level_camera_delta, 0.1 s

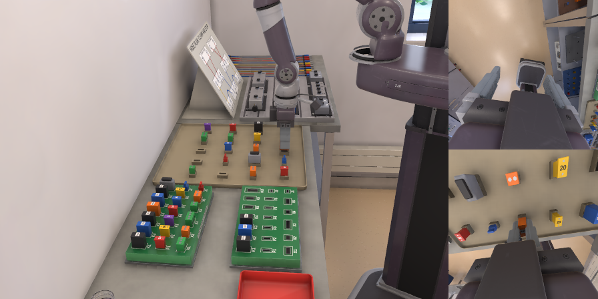R 157 602 1180, 0 100 0, 12 0 99, 15. L 418 450 540, 0 100 0, -81 0 59, 94. Base. Camera 644, -2 46 89, 100 4 0

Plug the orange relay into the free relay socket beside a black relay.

R498471495500500500485 L500500500 B500500500
